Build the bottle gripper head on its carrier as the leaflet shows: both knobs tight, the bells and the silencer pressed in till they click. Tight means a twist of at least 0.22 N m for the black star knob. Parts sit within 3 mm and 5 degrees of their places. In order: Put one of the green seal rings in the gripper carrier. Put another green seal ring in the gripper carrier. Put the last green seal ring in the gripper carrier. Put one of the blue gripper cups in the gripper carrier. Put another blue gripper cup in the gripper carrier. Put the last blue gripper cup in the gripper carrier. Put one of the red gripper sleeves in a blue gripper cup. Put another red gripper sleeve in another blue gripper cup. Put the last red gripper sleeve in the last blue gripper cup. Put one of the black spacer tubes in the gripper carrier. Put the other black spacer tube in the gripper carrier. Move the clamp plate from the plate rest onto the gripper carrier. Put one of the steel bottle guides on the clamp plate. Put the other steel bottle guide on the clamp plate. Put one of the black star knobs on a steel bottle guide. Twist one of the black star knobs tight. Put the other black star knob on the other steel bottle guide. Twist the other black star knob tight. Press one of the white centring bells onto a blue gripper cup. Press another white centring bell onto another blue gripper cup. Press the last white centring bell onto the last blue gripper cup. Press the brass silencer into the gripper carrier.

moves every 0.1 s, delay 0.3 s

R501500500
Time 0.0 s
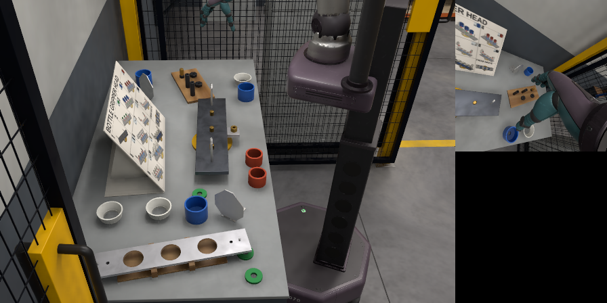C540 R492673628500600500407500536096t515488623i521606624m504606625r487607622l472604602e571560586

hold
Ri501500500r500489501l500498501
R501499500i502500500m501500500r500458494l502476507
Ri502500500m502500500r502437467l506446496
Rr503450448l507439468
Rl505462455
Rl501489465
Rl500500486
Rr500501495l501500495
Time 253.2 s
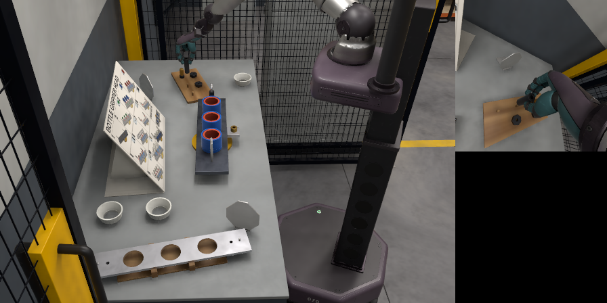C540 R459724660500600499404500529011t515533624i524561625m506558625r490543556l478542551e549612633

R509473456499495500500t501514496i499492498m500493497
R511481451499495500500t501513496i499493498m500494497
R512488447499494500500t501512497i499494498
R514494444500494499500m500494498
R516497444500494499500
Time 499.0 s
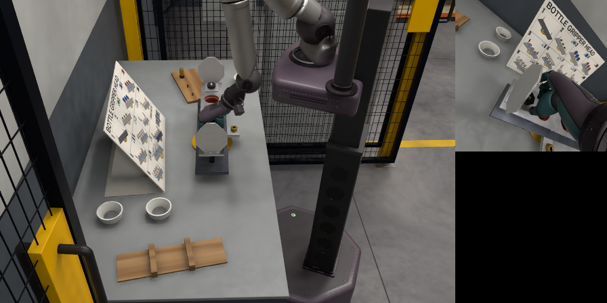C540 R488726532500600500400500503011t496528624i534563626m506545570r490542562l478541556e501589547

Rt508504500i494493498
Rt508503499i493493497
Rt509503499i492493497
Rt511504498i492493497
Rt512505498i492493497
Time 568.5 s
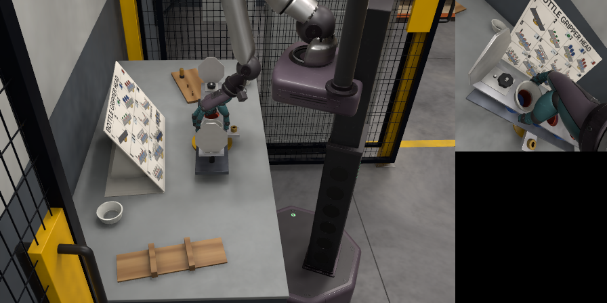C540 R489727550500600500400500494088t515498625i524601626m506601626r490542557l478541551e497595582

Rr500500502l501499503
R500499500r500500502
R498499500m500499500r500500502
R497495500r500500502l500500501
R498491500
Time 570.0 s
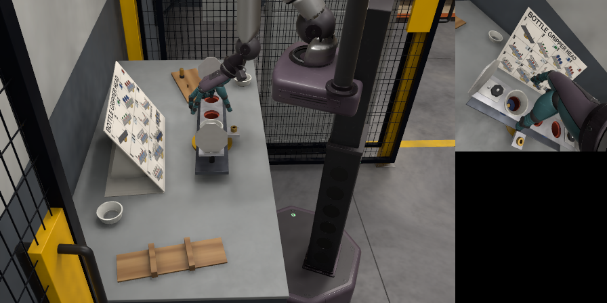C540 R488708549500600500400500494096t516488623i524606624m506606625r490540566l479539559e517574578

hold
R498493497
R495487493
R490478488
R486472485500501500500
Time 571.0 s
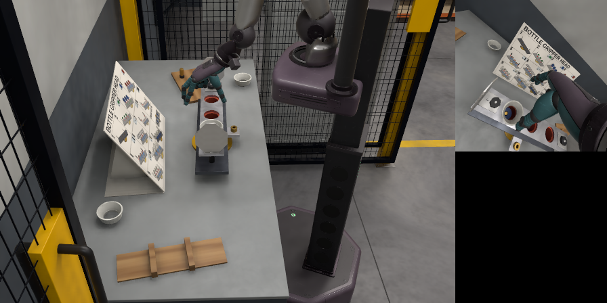C540 R483696543500600501400500495096t516488623i524606624m506606625r490540566l479539559e534563569

R470489455499503500500e483507483
R468492454500503500500
R469493453500503500500
R469495455500503500500
R468498455500503500500
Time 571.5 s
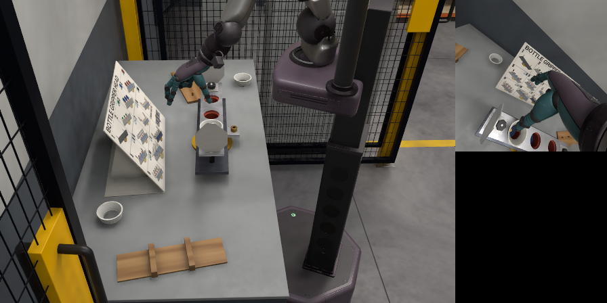C540 R471687527500600500400500498096t516488623i524606624m506606625r490540566l479539559e539561559

R467503457500503500500
R466508457500504501500
R467513458500504501500
R468517458499504501500
R469519460499504500500
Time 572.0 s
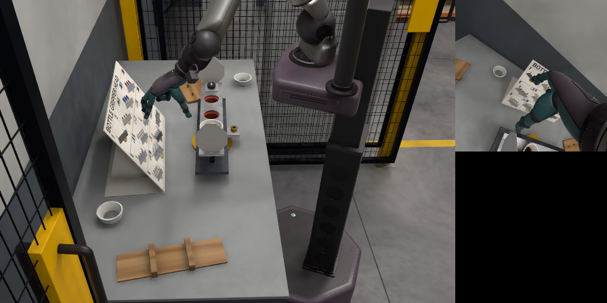C540 R457687507501600501400501502096t516488623i524606624m506606625r490540566l479539559e526568553

R469520462499504500500
R469520464500504501500
R468520466500503501500
R468523470500503501500
R468528476e477541476
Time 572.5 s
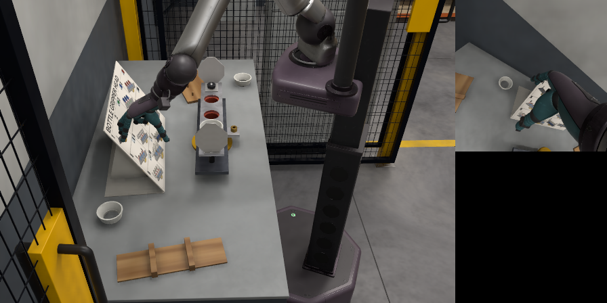C540 R443695490501600500400501509096t516488623i524606624m506606625r490540566l479539559e511580543

R469536485
R470542493500501501500
R472546499
R473547502
R474548503499500501500
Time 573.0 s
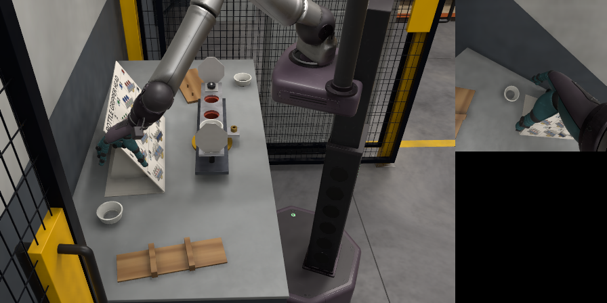C540 R429707478501600500401501512096t516488623i524606624m506606625r490540566l479539559e500597533

R475549504
R480550506
R485551507e491547491
R490549508
R494545506
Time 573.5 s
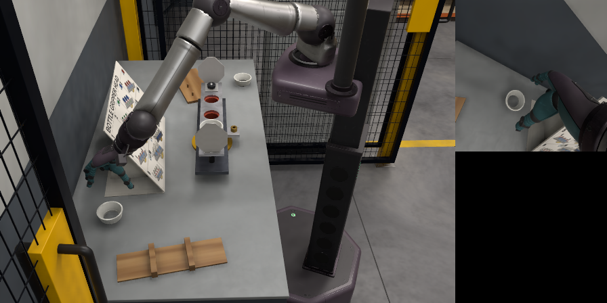C540 R417728479501600500401501512096t516488623i524606624m506606625r490540566l479539559e491617529

R498535504
R500526503
R501514502
R502506502
hold
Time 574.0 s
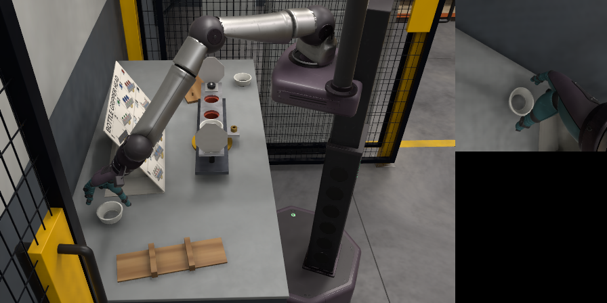C540 R413747481501600500401501513096t516488623i524606624m506606625r490540566l479539559e488635527

hold
hold
R500503500
R500507500
R499513500
R499515500
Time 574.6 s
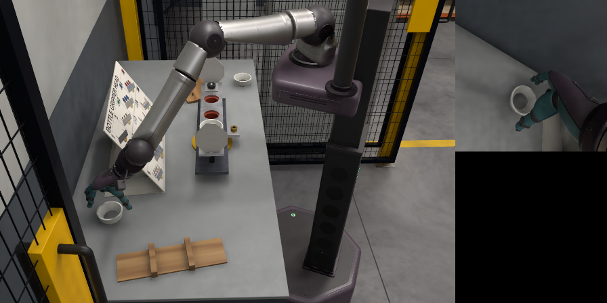C540 R413750482500600500401500512096t516488623i524606624m506606625r490540566l479539559e488638526

R500516500
R502513501
R502508501
hold
hold
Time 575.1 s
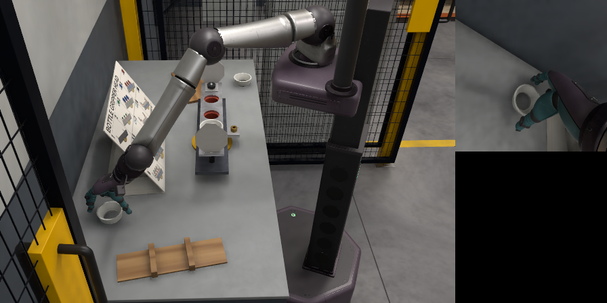C540 R412755481500600500401500513096t516488623i524606624m506606625r490540566l479539559e488643526

hold
Rt499505501i500495501m500495500
hold
Rt500506501i500494501m500496500
Rt500506500i500495500m500495500
Rt500506500i500495500
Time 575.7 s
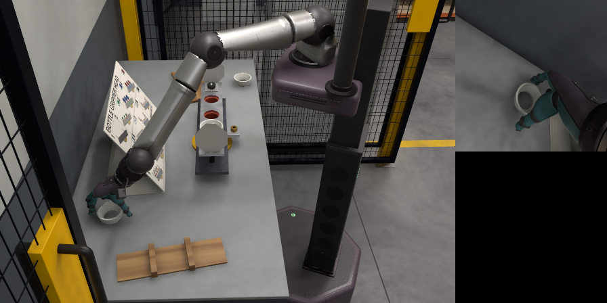C540 R412757481500600500401500512096t515489623i524604625m506605625r490540566l479539559e488645525

Rt500505500i500496500m500495500
Rt500506500i500496500m500495500
Rt500506500i500496500m500495500
Rt500506500i500496500m500495500
Rt500506500i500496500m500495500
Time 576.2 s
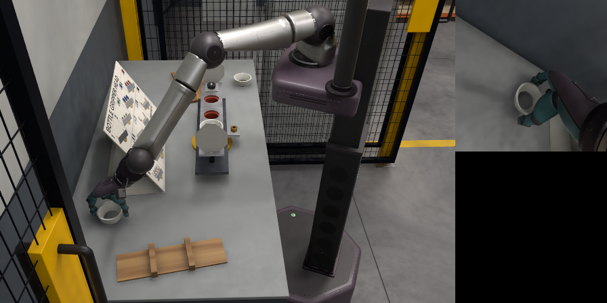C540 R412757481500600500401500513082t515499624i524595626m506597625r490540566l479539559e488645525

Rt500505500i500496500m500495500
Rt500500501i500501500m500495500
Rt500504500i500499500m500498500
Rt500513499i500495500m500496499r500500498l500500498
Rt501522498i499490500m500492499r500500497
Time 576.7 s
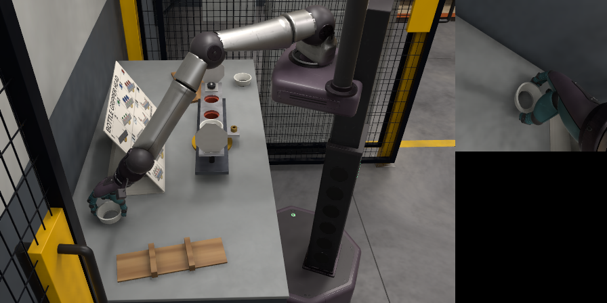C540 R412757481500600500401500513070t515505625i524590625m506589626r490540566l479539559e488645525

Rt501521498i499490500m500490498l501500497
Rt501521498i499488500m500487499r500500497
Rr500500497l501501498
Ri499488500m500488499l500500498
Rr500500497l500500498
hold
Rt501522498r500501497l500501498
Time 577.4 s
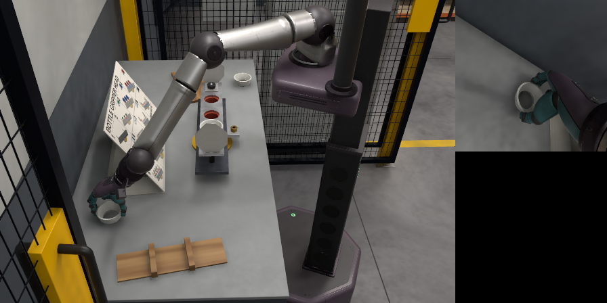C540 R412757481500600500401500513065t515508624i524589625m506588625r490540562l479540556e488645525

hold
hold
Rr500501498l500501498
hold
hold
Rr500502499
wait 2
R502491500
R501482500
R501471500
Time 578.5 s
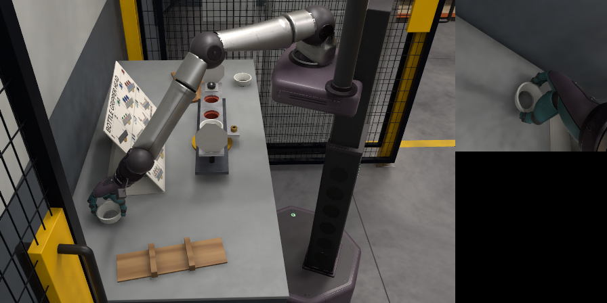C540 R412757481500600500401500513065t515508624i524588625m506588625r490543556l478541551e488645525

R501463500
R503454497e502464503
R505447495
R509443493
R514443493
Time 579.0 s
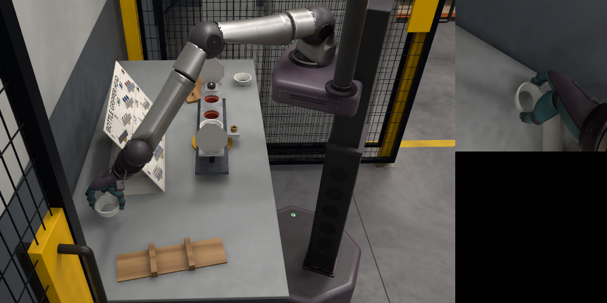C540 R412748481500600500401500513065t515508624i524588625m506588625r490543556l478541551e488639527

R519444494
R524446495e514453505
R527447497
R530448499
R531451500
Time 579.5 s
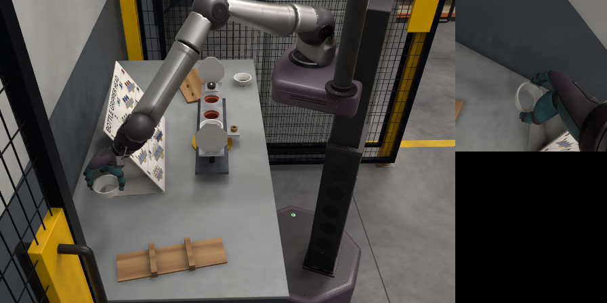C540 R417725478500600500401500513065t515508624i524588625m506588625r490543556l478541551e491619529

R532454503
R532459509
R532463518500499499500e524460516
R533469529500498499500
R533473537
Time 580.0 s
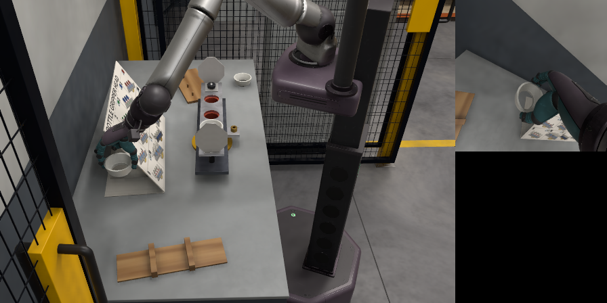C540 R429704478500600500401500512065t515508624i524588625m506588625r490543556l478541551e499599533

R533476541500498500500
R532476542500497500500
R532477543
R532478545501497499500
R532483545501497499500
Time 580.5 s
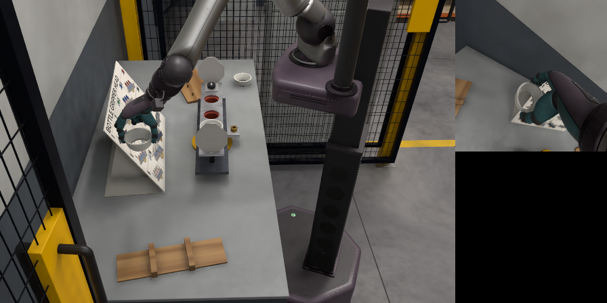C540 R442692491500600499401500510065t515508624i524588625m506588625r490543556l478541551e510582542

R532487546
R530493547500497500500
R528498550500497500500
R527502551500497500500
R527505551500498499500
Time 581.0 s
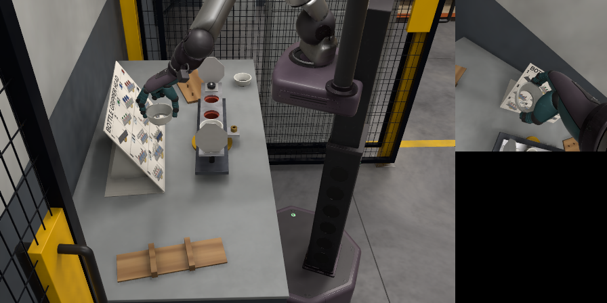C540 R455684510500600500400500506065t515508624i524588625m506588625r490543556l478541551e524569554

R527506551500498499500
R526508550500497500500
R527510550500497500500
R527514550
R528519548501498499500
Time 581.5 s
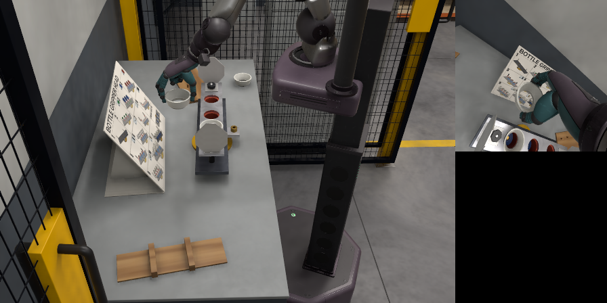C540 R466686531500600500400500502065t515508624i524588625m506588625r490543556l478541551e536563561

R528524547
R527528545
R526530543499499500500
R524531543
R522532542
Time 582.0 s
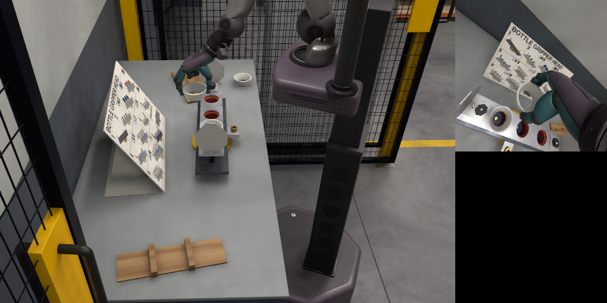C540 R477693552501600501400501499065t515509624i524588625m506588625r490543556l478541551e539562570

R519536537500499501500
R516540530
R511542520t502522498
R506541513
R503534507
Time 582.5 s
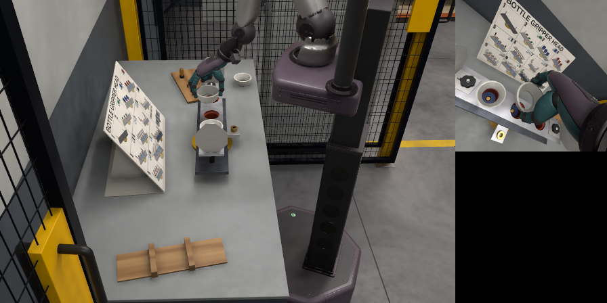C540 R486708569501600500400501498065t515509624i524588625m506588625r490543556l478541551e530570592

R502527503
R502516501
hold
hold
hold
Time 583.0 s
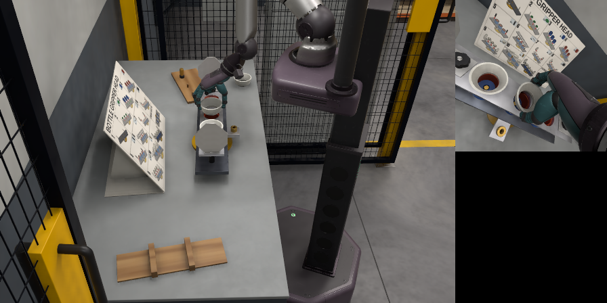C540 R488723574500600500400500498065t515509624i524588625m506588625r490543556l478541551e516588608

hold
hold
hold
R500500500
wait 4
R501500500
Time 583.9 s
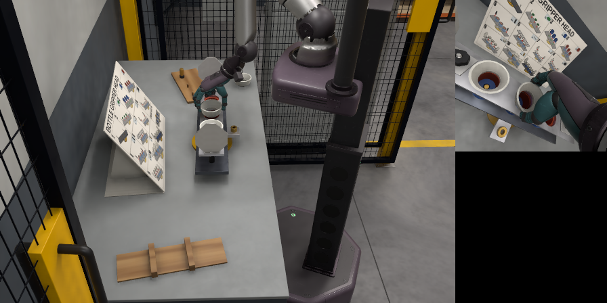C540 R487724574500600500400500498065t515509624i524588625m506588625r490543556l478541551e514590609

R501501500e501503505
R501502500
R501503501
R501503501
hold
R500502500
R500502500
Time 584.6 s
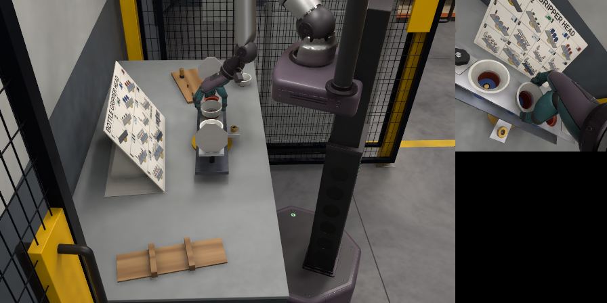C540 R487725574500600500400500498065t515509624i524588625m506588625r490543556l478541551e514592610

hold
R501501501
R501502501
R501503501
R501503500
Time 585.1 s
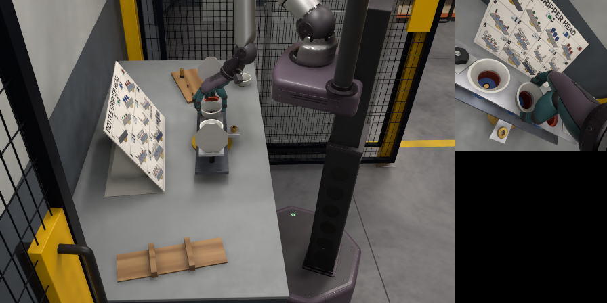C540 R487726574500600500400500498065t515509624i524588625m506588625r490543556l478541551e513593610

R501502500
R501502500
R501502500
hold
R501501500
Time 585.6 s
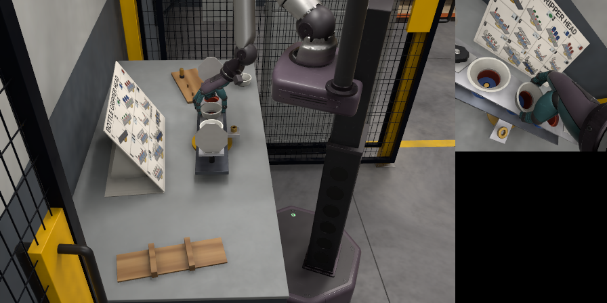C540 R487727574500600500400500498065t516508624i524588625m506588625r490543556l478541551e512594611

R502501499
R502502499
hold
R502503500
Rt500522498
R501499500500500500500
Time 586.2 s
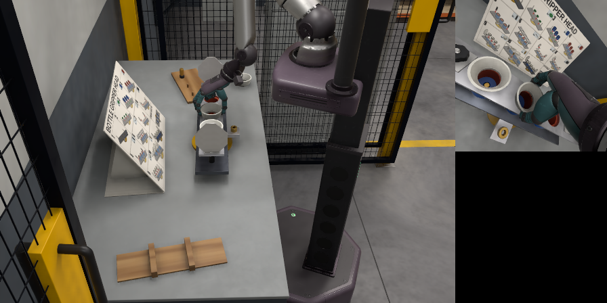C540 R487728574500600500400500498065t516508624i524588625m506588625r490543556l478541551e512595611

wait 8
R502499500
R502498500
hold
R501498500
R501499500
hold
hold
hold
hold
hold
Rt499512499i499494500m500494499
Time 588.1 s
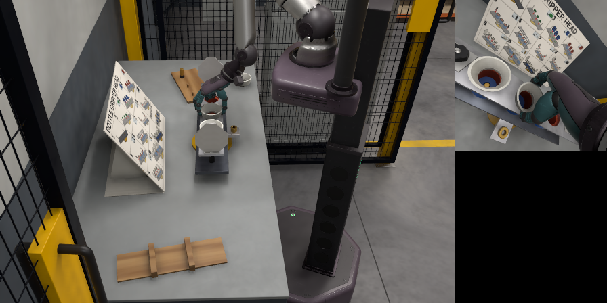C540 R488728574500600500400500498066t515508624i524589625m506589625r490543556l478541551e512595611

Rt500501500i500499500m500499500
Rt500498500i500502500m500502500
Rt500496500i500504500m500504500
Rt500490500i500509500m500509500r500499502l500499501
Rt500480498i500516499m500517500r500498504l500499503
R501500500t500484499m500513500r500497505l501498506
Ri500506499r500499506
hold
Rr500500503l500500502
Rr500500502l500500502
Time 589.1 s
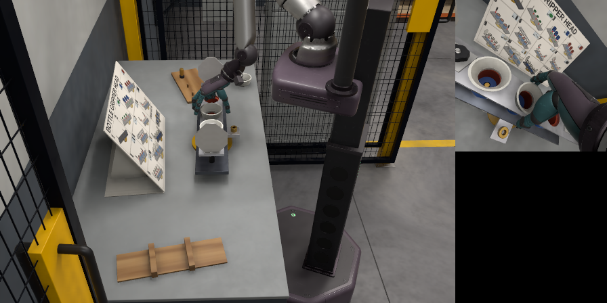C540 R488728574500600500400500498096t515489623i524606624m506605626r490541559l478540554e512595611

Rr500500502
Rr500500502l500500502
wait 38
R500499500
R499497500
R498493500
R499487500
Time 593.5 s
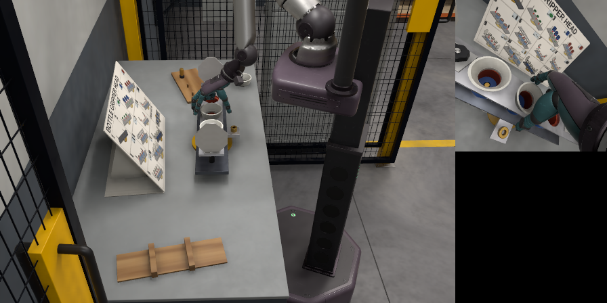C540 R488728574500600500400500498096t516487623i524606624m506606626r490541566l479539560e512595611

R501479499
R501472500
R501465500
R501463500
R501464500
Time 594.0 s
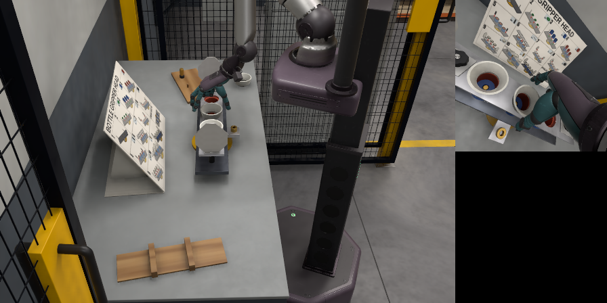C540 R487723574500600500400500498096t515487623i524606624m506606626r490541566l479539560e514591609

R501472499
R501483500
hold
hold
hold
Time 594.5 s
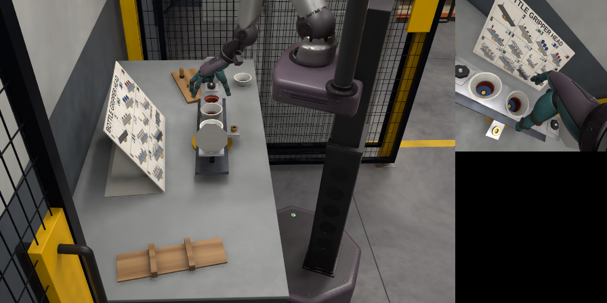C540 R487709574500600500400500498096t515487623i524606624m506606626r490541566l479539560e528574600

R501494505
R500488510
R501480518
R501475524499500500500
R502470530
R503467535500501499500
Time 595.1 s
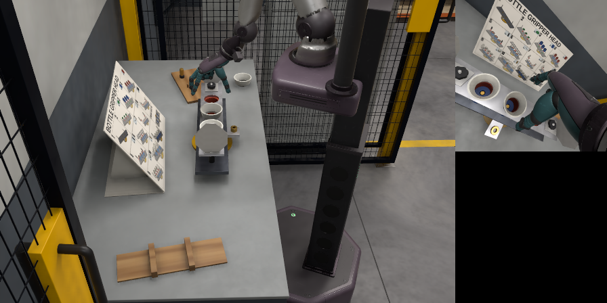C540 R487707575500600500400500498096t515487623i524606624m506606626r490541566l479539560e533571598

R505468539500501499500
R507472544
R510480550500501500500
R513488556500502500500
R515493559
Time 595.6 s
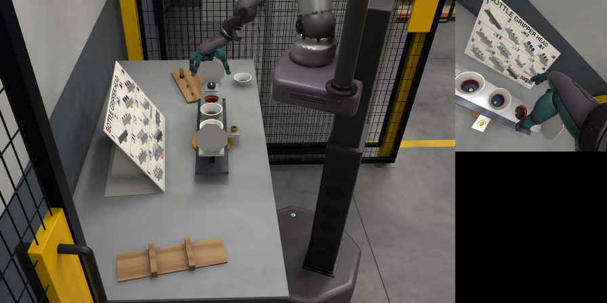C540 R487694587501600500400501498096t515487623i524606624m506606626r490541566l479539560e554565598

R515496560500502500500
R515497558500502500500
R515498556500502500500
R514498556500502500500
R515499557500502500500e531526518
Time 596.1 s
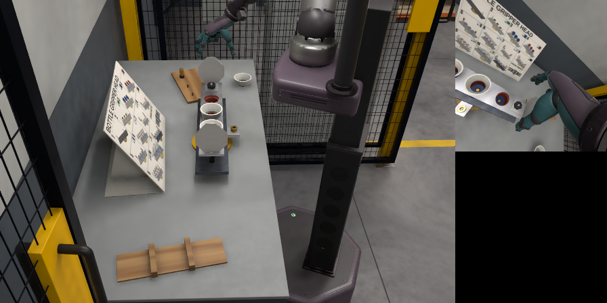C540 R492689610501600500400501500096t515487623i524606624m506606626r490541566l479539560e578572612

R516501555501502500500
R517505552501502500500
R518512548500502500500
R519518546500502500500
R520524543500503500500
